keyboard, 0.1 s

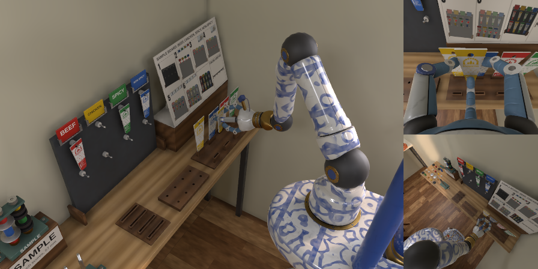R 79 899 1135, -78 36 52, 63 45 63, 45, tips 0 -31 146, 27 16 146, -25 14 146. Base. Camera 1088, 0 65 76, 100 0 0

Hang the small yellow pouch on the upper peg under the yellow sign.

> a10 r3 s13 x15
